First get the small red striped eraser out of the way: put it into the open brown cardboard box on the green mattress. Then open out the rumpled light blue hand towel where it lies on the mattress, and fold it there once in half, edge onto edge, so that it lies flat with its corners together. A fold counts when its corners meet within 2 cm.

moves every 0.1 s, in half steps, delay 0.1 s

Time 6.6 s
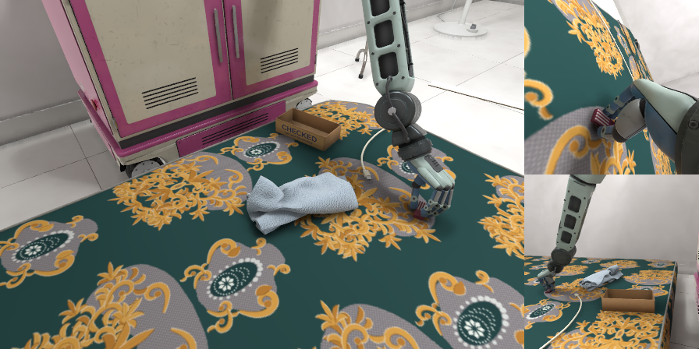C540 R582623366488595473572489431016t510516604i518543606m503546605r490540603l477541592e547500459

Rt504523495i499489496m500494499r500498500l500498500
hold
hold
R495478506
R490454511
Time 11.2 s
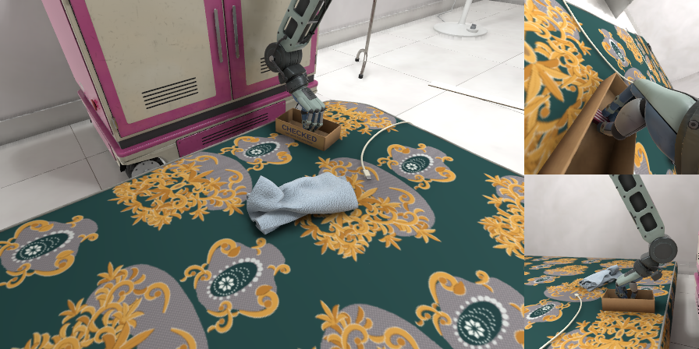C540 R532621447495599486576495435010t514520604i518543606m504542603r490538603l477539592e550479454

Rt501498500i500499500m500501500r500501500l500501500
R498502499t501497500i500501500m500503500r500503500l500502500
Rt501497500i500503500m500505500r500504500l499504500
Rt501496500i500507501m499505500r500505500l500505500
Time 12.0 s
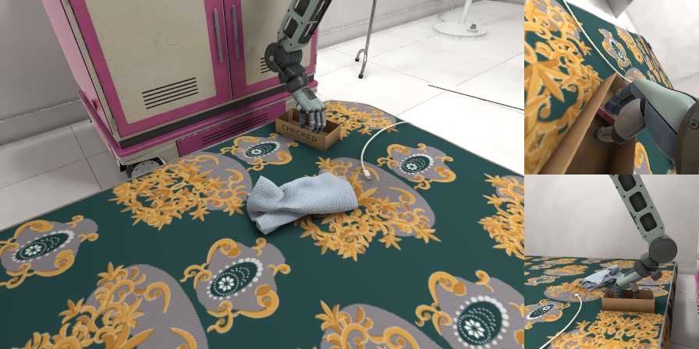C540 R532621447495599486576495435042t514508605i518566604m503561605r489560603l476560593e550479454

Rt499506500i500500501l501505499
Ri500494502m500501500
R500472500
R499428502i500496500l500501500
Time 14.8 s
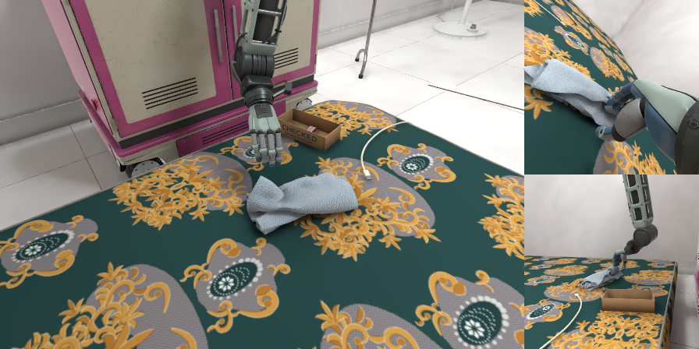C540 R503609391505597475518474405040t513513605i518565605m503566605r489566603l477568592e516472442

R508552468500496500500
R506542471
R503530477
R505516487
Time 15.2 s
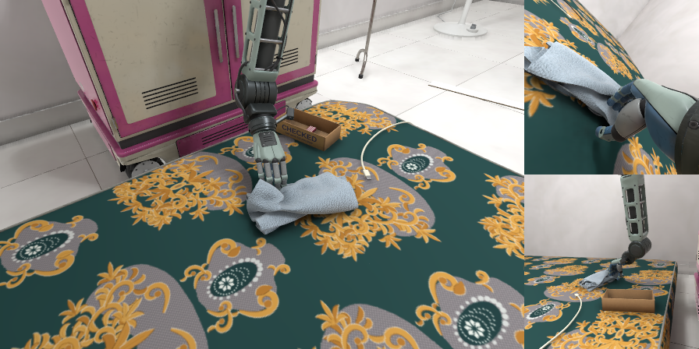C540 R505620384506597475521475406040t513513605i518565605m503566605r489566603l477568592e514482443

hold
R501498498
hold
hold
hold
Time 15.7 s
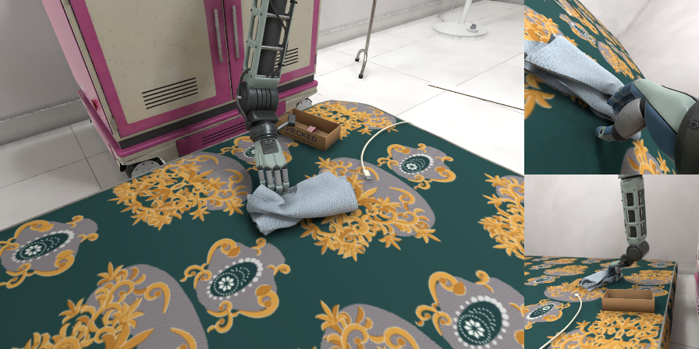C540 R505622383505597475521475406040t513513605i518566605m503566605r489566603l477568592e514483443

hold
Rt500503500i500499500r500495500l500494500
Rt500510499i500495500m500498500
Rt500503500i500498500m500499500
Rt501510498i500494499m500496499r500497499l500497500
Rt500499500i500499500m500500501
R500500500t500505499i500497500m500499500r500498500l500498500
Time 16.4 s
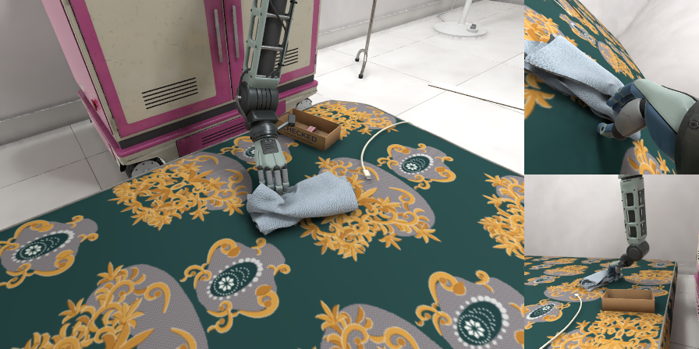C540 R505622383505597475521475406028t513521604i518562605m503563605r489560602l477561592e514483443

Rt499496501i500499501m500498501r500501500l500502500
Rt500504500i500497500m500498500r500498500l500498500
Rt500499501i500497500m500496500r500499500l500499500
Rt500502500m500499500r500496500l500495500
Rt500507498i500494499m500497499r500496500
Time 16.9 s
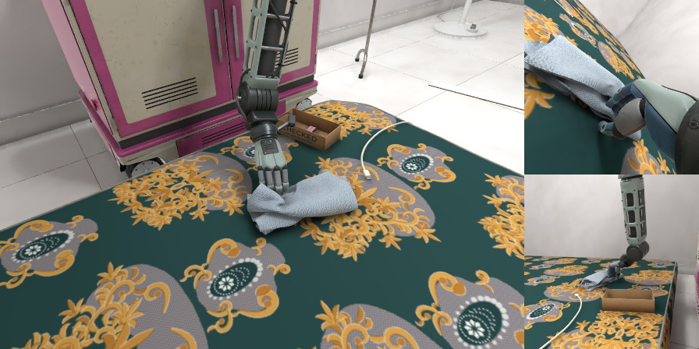C540 R505622383505597475521475406025t513522604i518559605m503560605r489558602l477560592e514483443

R499500502t500501500i500499500m500499500
Rt500506499i500496499m500497499r500497500l500498500
Rt500497501i500498500m500498500r500501500l500501500
R500500500t500502500i500497500m500499500r500498500l500498500
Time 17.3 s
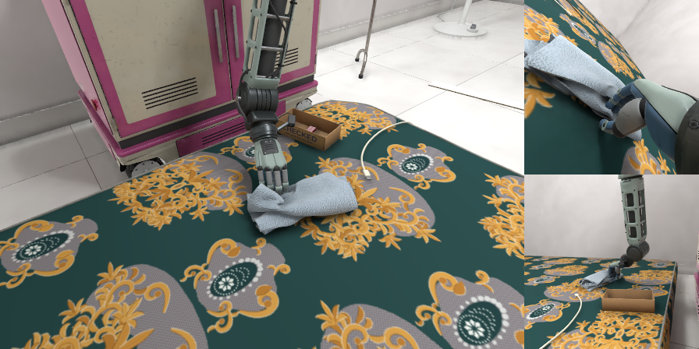C540 R505622383505597475521475406018t513526604i518556605m503558605r489554602l476556592e514483443

Rt501510497i500493498m500497499r500498500l500497500
Rt500501500i500499500m500499500r500498500l500498500
Rt500498501i500498500m500497500r500501500l501500500
Rt500497501m500501500r500498500l501499500
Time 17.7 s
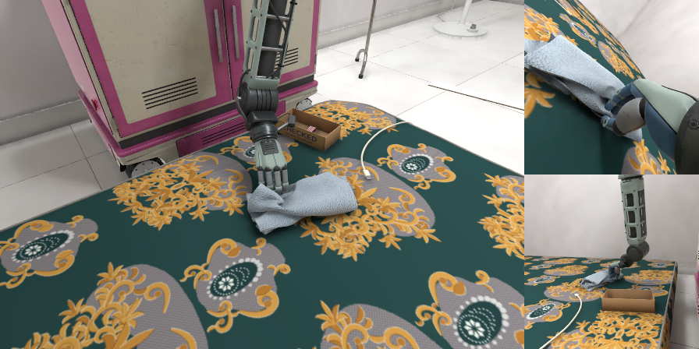C540 R505622383505597475521475406014t513529603i518554605m503556605r489553602l477554592e514484443

Rt501508498i499494499m500498500l500498500
Rt502518494i499490497m500496499r500497500l500497500
Rt499499501i500497500m500497501r500499500l500499500
R500500500i500501501m500497501
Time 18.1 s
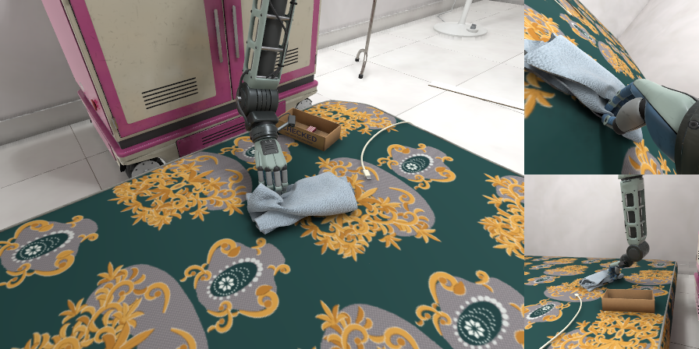C540 R505622383505597475521475406005t514535602i517552605m503553605r489551602l477552592e514484443

Rt499500500i500497499m500499500r500498500l500498500
Rt501512496i500492498m500497499r500496500l500497500
Rt502519493i500489497m500496498l500497500
R499502502m500496498l500498500
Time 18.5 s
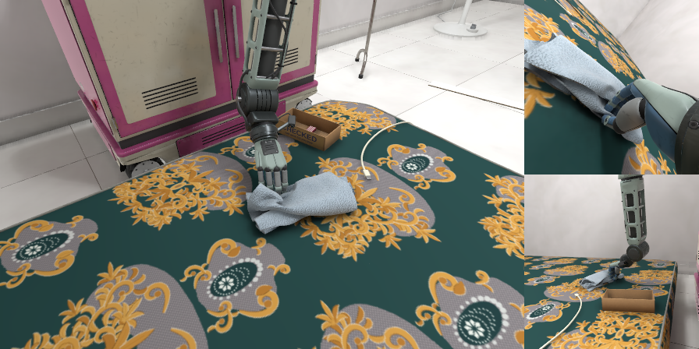C540 R505622383505597475521474406003t513535603i518550605m503551605r489549602l477550592e514484443

Ri499489496m500496498r500498500l500498500
Rt502515493m500495498r500497500
hold
Rl500499500
hold
Ri500488496
hold
R498500504
R492494516
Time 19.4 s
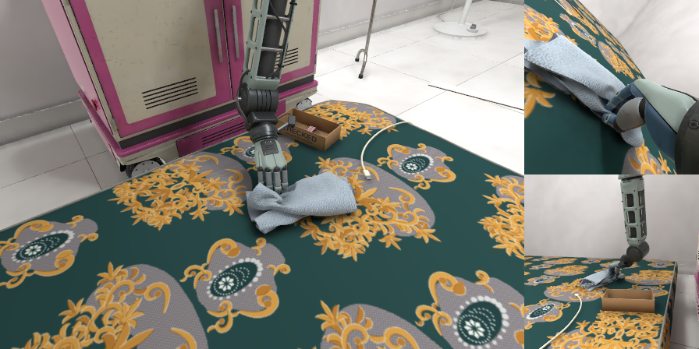C540 R505622383506597475521474406002t513535603i518550605m503551605r489547603l477547592e514484443

R486486531
R483482536t502516493l500499500
R485480533r501498499
R491488522
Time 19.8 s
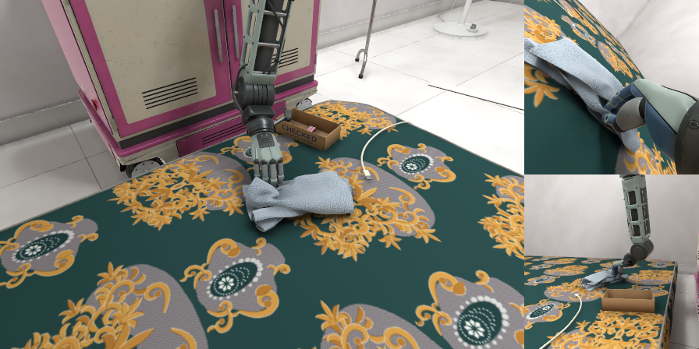C540 R502620389505597475521474406002t513536603i518550605m503550604r489547603l477547592e513480443

hold
hold
hold
hold
R481498528502488501500
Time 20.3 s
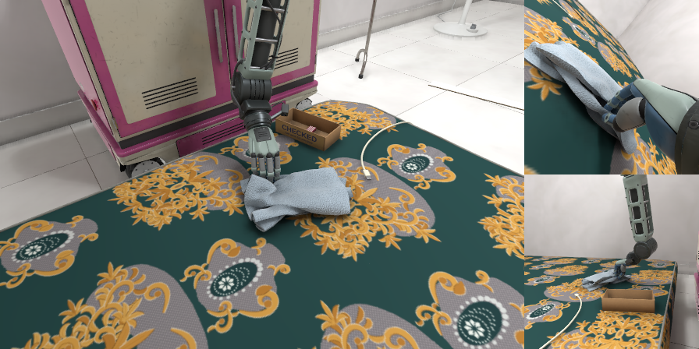C540 R502619391505597475521475406002t514536603i518550606m503550604r490547603l477546592e513479443

R461498556505476503500
R446496564507472504500m501495499
R442496558507472504500
R432496548507472504500
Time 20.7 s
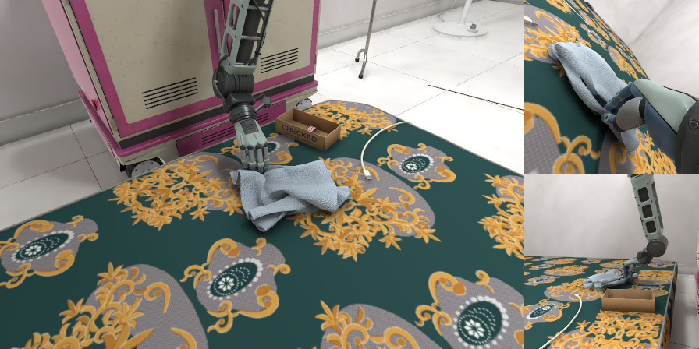C540 R491618404507598481539479410001t514536603i518550606m504550605r490546602l477546592e507479442

R429494537507474504500r500498500
R423494534507474504500
R425494531507474504500i499487496m500496498
R423494530507474504500
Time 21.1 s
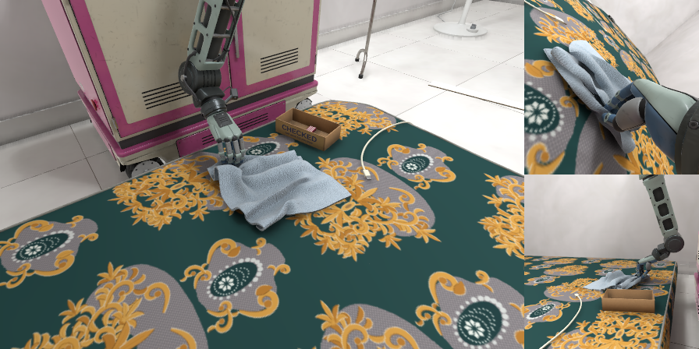C540 R476617411507599487557485419001t515536603i518550606m504549605r490545603l477546592e498480442

R423492530507474504500i499487495
R426492529507474504500t500517492m500496498l500499500
R429494528507476504500
R457496518504486502500
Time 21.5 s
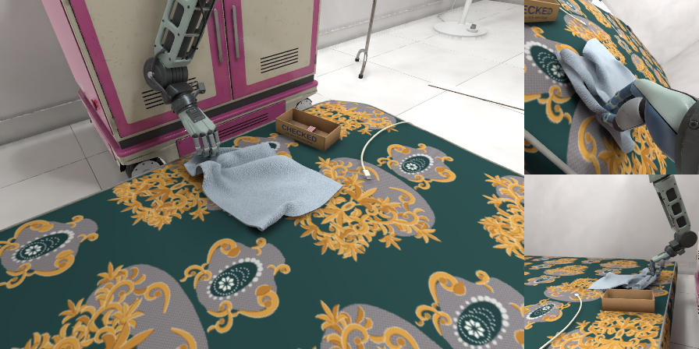C540 R459616418506600494572491431001t515535603i519550606m503549605r490544603l476546592e490483443

R485498508502494501500
hold
hold
hold
hold
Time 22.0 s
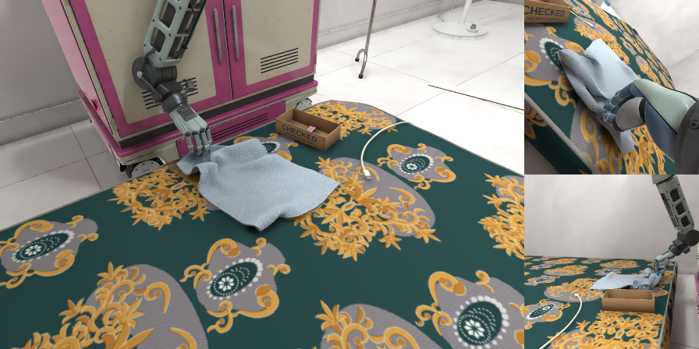C540 R457616419506600495573492433001t516535603i519550606m503549604r490544603l477545592e489483443

hold
R479488493501494503500
R457476487503488506500
R449472485507484508500
R454476485507484508500
R475496483504488505500
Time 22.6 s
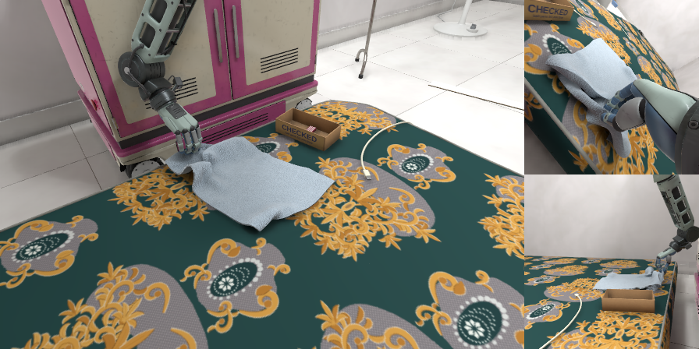C540 R449612416502600498579497439001t516535603i519550606m503549604r490544603l477545592e486482443

R495516479503492504500
R508528481501496503500
R516530483500498500500
R519532485500498500500r500499500
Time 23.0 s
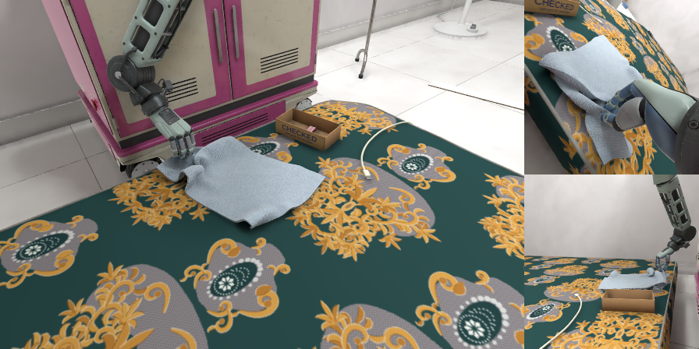C540 R448616412500600500583500444001t516535603i519549606m503549604r490544602l477545592e486488444

R519528485
R512518490
hold
hold
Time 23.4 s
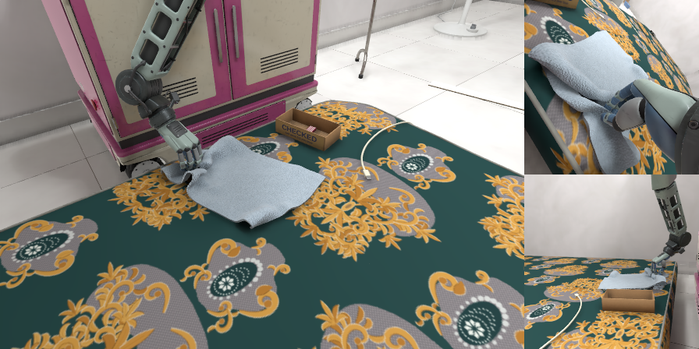C540 R451621410500600500583500444001t516535603i519549606m503549604r490544603l477545592e487491445

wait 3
Rt499514494i498490496m500497499r500501500l500501500
Rt498502498i499498498m500503500r499507500l499507501
Rt497489501i499507500m500509501r500514500l500513500
Rt497484502i500510500m500510501r500512500
Rt498483502i500510500m500510501r500509500
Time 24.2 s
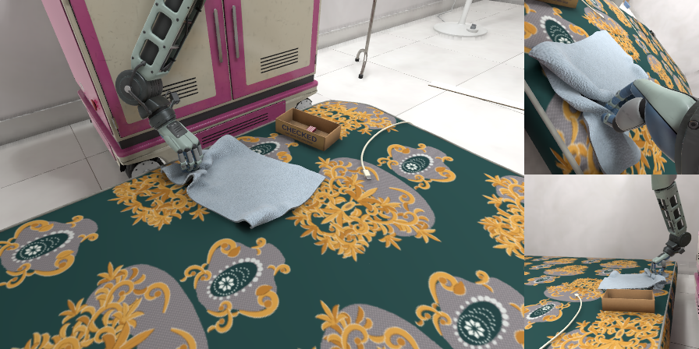C540 R451621410500600500583500444009t514531603i518552605m503553605r489553603l476554592e487491445

Rt499491501i500509500m500507501r500505500l501506500
Ri499506500m501505500
hold
R500478500t500496500i499507500m501506500r500505500l500505500
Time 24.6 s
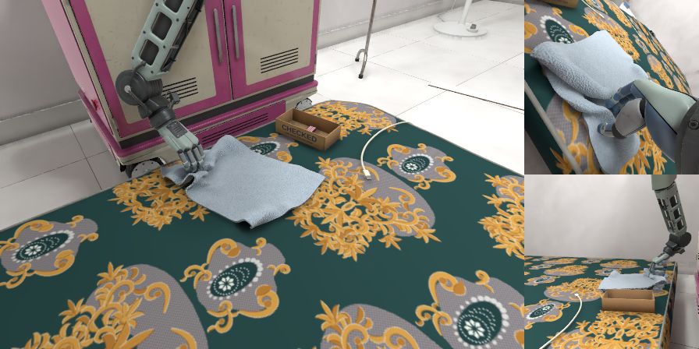C540 R451621410500600500583500444030t512519605i518561605m503562605r489560603l477561592e487491445

R501440498m500506500
R513418493t500492500i500508500m500507500r500508500l500508500
R531420485500502500500i501503500m499503500
R551440475500506500500i501500500
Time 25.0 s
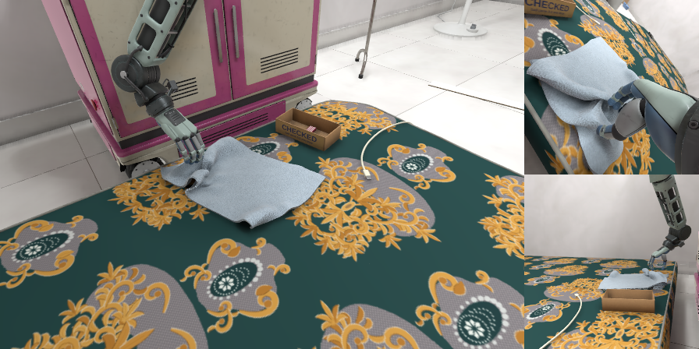C540 R453608409499600500583500444043t512513605i517569605m504569605r489566603l477568592e493478442

R570458465501508498500m500499500
R580472460501508498500m500499500
R580476460500508500500
R581476461500510500500
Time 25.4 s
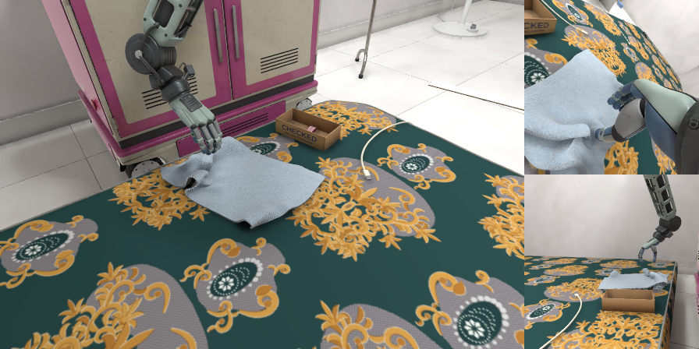C540 R468600401500600500580500439045t512510605i518568605m503568605r489568603l477570592e505469440

R582476460500510500500
R582478460500508500500
R580476459498508499500
R564480468498508499500
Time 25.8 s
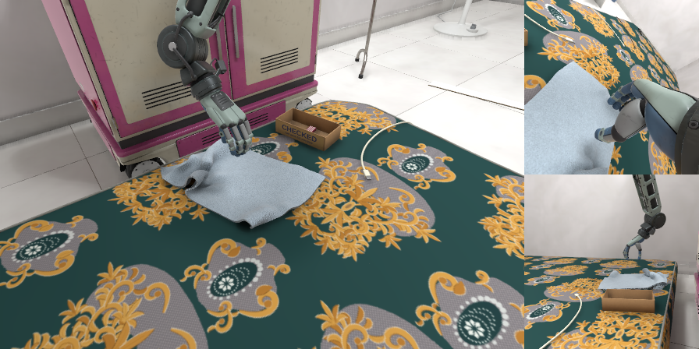C540 R486595392500600500575500434045t512510605i518568605m503568605r489568603l477570592e516463441

R531488485
hold
hold
hold
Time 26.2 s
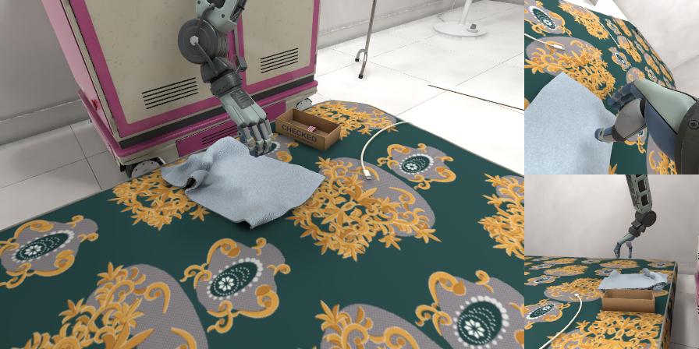C540 R492594389500600500573500432045t512510605i518568605m503568605r489568603l477570592e519461441

hold
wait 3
R494510486501528498500t500503500i500498500m500499500r500499500l500499500
R492520473501556498500t501510499i500495500m500497500e508508502
R491524470500568500500t501504500i500498500m500499500
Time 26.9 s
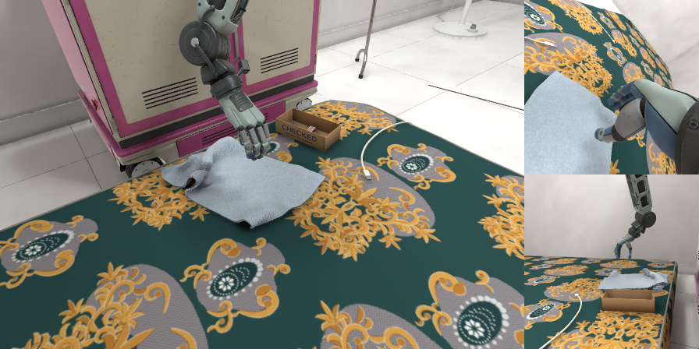C540 R491596386500600500559500419041t512513605i518566605m503567605r489568603l477569592e519462441

R491524470500570500500t500499500
R489522469500570500500i500502500
R492522469500568500500
R492524469500570500500
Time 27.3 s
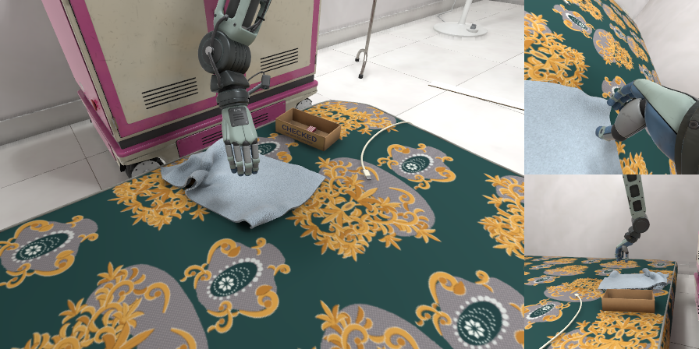C540 R489601380500600500512500401041t513513605i518566605m503567605r489568603l477569592e522464442

R492524469500570500500
R491526470499568502500
R492532469499564502500
R495554475500554500500
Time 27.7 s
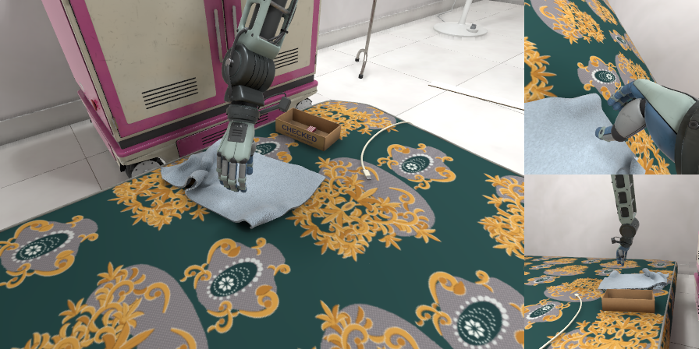C540 R487608373500600500462500408042t512512605i518567605m503567605r489568603l477569592e529474445

R496570482500538500500
R499568493499520502500
R503554499
R502528501
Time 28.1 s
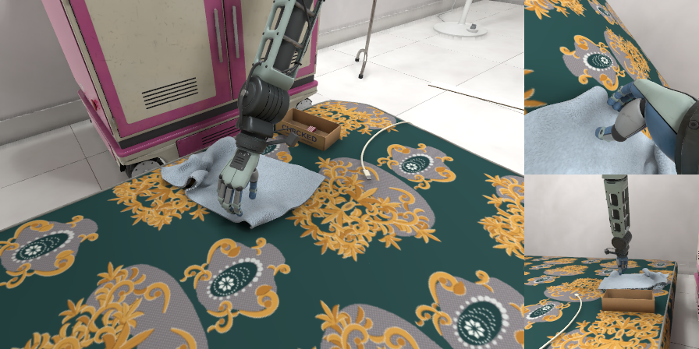C540 R486622371500600501446500416042t512512605i518567605m503567605r489568603l477569592e530491449

hold
hold
R500502500
R498506499
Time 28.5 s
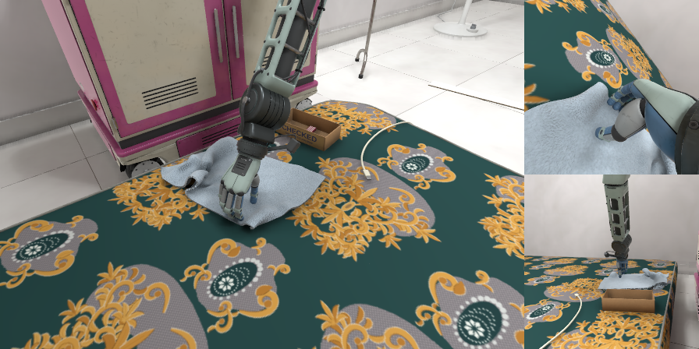C540 R486623371499600500446500416042t512512605i518567605m503567605r489568603l477569592e530493450

hold
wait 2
Rt500506499i500495500m500495500r500495500l500497500
Rt500506500
Rr500495499
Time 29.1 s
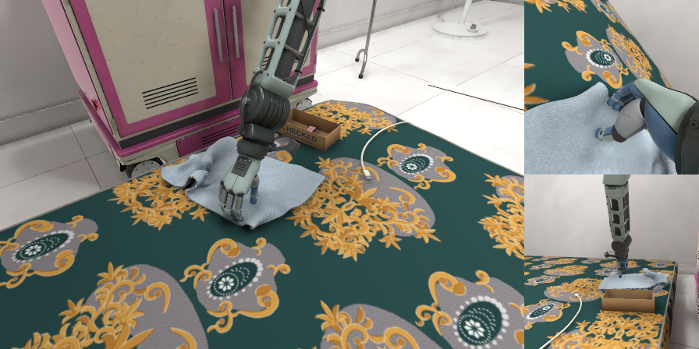C540 R486623370499600500446500416040t512512604i518565605m503565605r489565603l477568592e530493450

Ri500495500m500495500r500494499l500497500
Rt501505500m500495500r500494500
Rt501506500i500495500m500495500l500497500
Ri500495500m500495500r500495500l500497500
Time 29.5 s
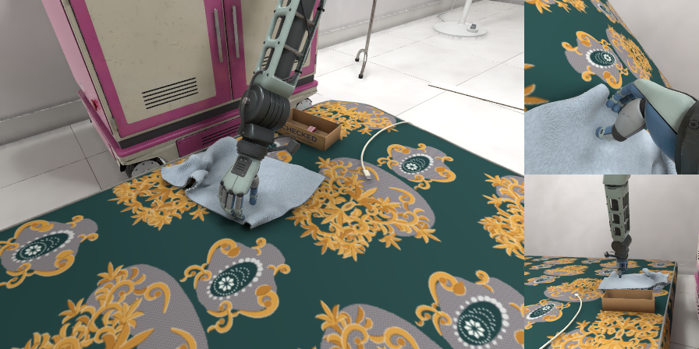C540 R486623370499600500446500416035t512513605i518561605m503561605r489558602l477564592e530493450

Rt500507500i500495500m500495500r500495500
Rt500507500i500495500m500495500r500495500l500497500
Rt500508500i500494500m500494500r500495500l500496500
Rt501504499i500494499m500494499r500495500
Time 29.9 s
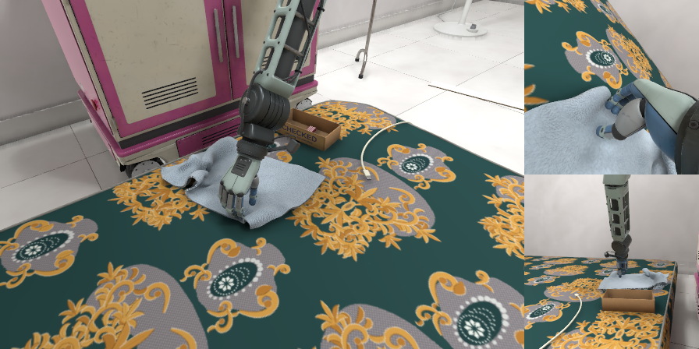C540 R486623370499600500446500416029t512515605i518557606m503557606r489553602l477561592e530493450

Ri500493499m500494499r500495500l500495500
Ri500494500m500494500r500495500l500495500
Rm500495500r500494500l500494500
Ri500494500m500495500r500494500l500494499
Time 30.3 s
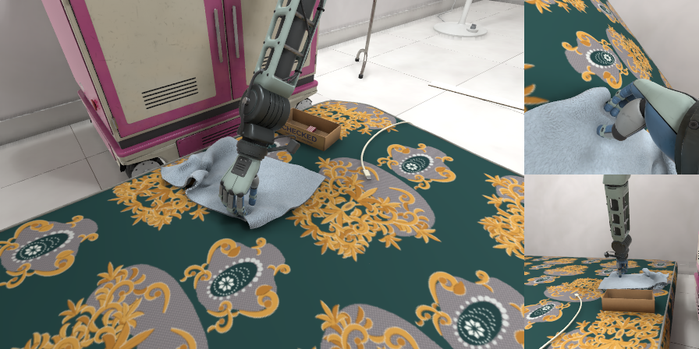C540 R486623370499600500446500416023t512516605i518551606m503552606r489547602l477555592e530493450

Ri500493499m500494499r500494500l500494500
Rt500502500i500492499m500494499r500494500l500494500
Ri500492499m500494500l500495500
Ri500493499m500495500l500494500
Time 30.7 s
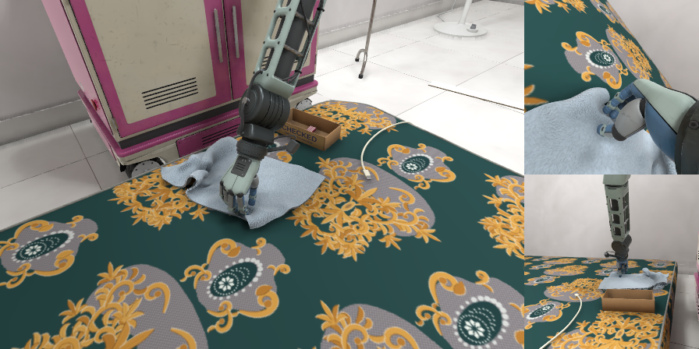C540 R486623370499600500446500416016t512517605i518546606m503546605r489540603l476548592e530494450

Ri500493498m500494500l500494500
Rm500494499l501494500
Rt501510499i499497499m501498499
Rt501518497i499494498m501497498
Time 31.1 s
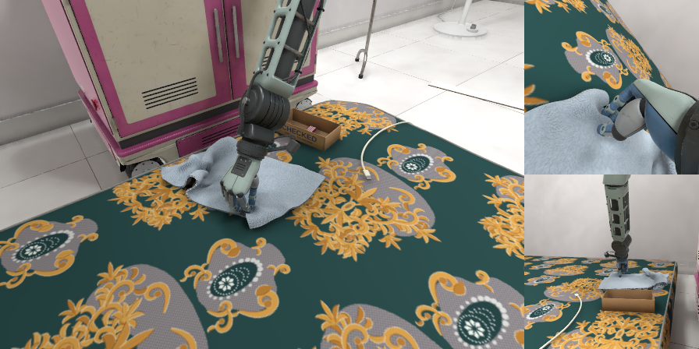C540 R486623370499600500446500416010t512518605i518539605m503541606r489538603l476541592e530493450

Rt502526493i498490495m501495497
Rt502524492i498489494m501494497
Rt502522493i498489495m500494498
Ri497489495
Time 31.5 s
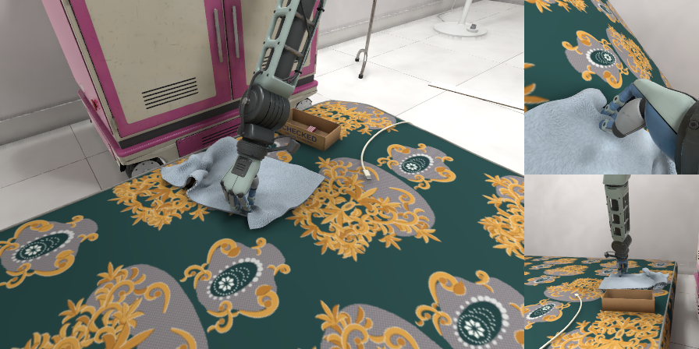C540 R486623371499600500446500416001t513525604i519539604m504539604r489538603l477540592e530493450

Rt502521493m500495498
Rt503523492m501495498
R503492499m502495498
R507474495
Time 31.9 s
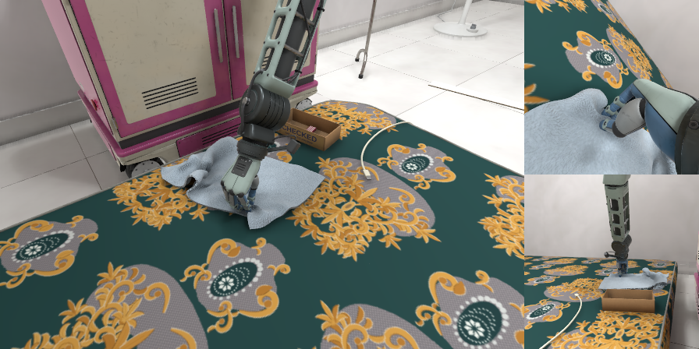C540 R486623371500600500446500416001t512525604i518538604m503538604r489538603l477540592e530493449

R512458490m501494497
R513450489
R509462491t502523492
R505482496
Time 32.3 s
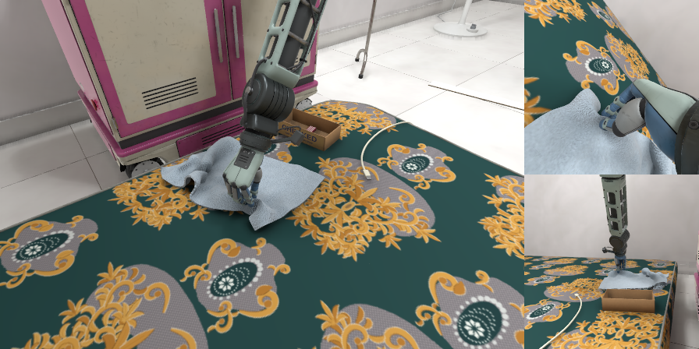C540 R489615368499600500446500416000t512525604i518538604m502538605r489538603l477540592e533485448

hold
R500496500
Rt503523491
hold
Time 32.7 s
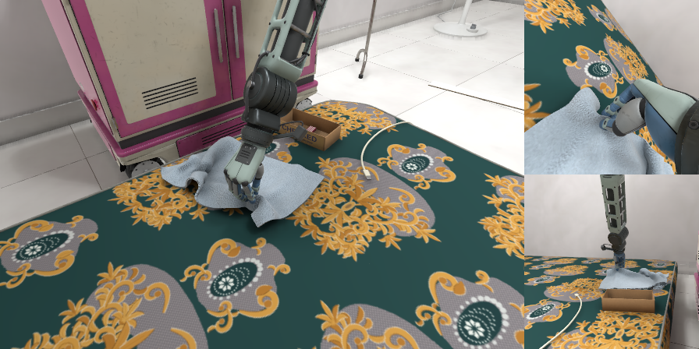C540 R489614368499600500446500416000t512526605i518538604m502538605r489538603l477540592e533484448

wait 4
R517496480498496499500
R537494460496494500500
R546492452495492502500
R546492452496492503500
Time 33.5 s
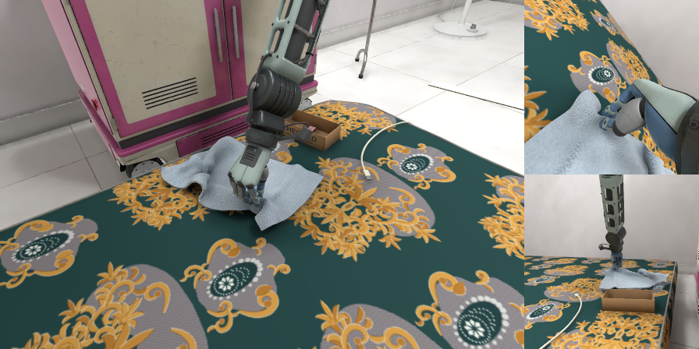C540 R494613363499600498448498414000t512526605i518539604m502538605r489538603l477540592e534487449

R543492453496492503500
R542494454494492503500
R541502465495494502500
R535510476496496500500
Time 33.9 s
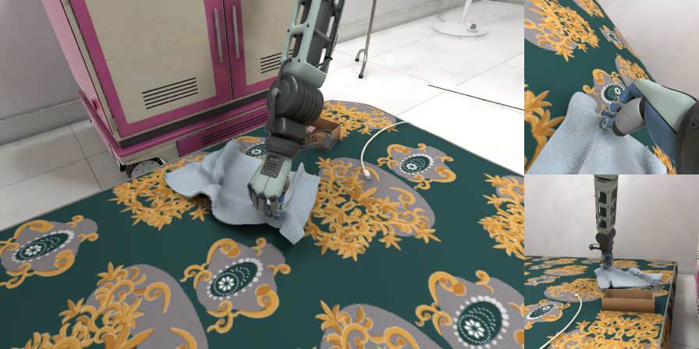C540 R503612353497600495454494411000t513526604i518539604m502538605r489538603l477540592e534494451

R522522493497496501500
R513530509
R510534519
R509530518
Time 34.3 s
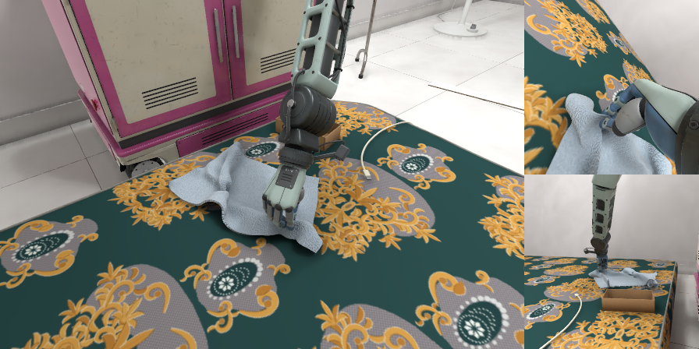C540 R508618352497600494456493411000t513526604i518539604m502538605r489538603l477540592e535501454

R506518510
hold
hold
hold
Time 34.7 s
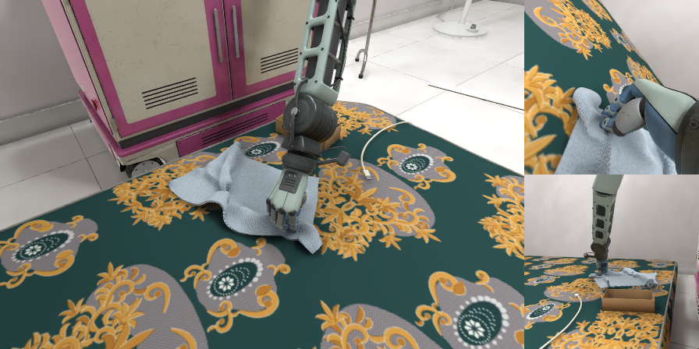C540 R509621354497600494456493411000t513526604i518539604m502538605r489538603l477540592e535504455

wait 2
Rt502521493i499491496m501497498r500502500l499502500
R499498502t501510497i500503500m501506500r500507500l497511501
Rt500497500i501516502m501518501r498519500l498519501
Rt501492500i502520502m501520500r499520500l500519500
Rt501490500i502520499m501516499r500515500
Ri501512498m500509499r501508500l502506499
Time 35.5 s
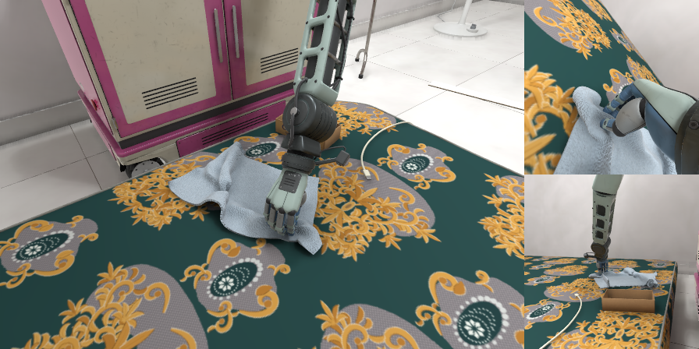C540 R509621354497600494456493411019t512523604i517554606m503555606r488556603l475558593e535503455

Rt500497500i500504499l501503499
hold
R500474500t500495500i500504500m500505500r501505500l500506500
R499432502i500504500
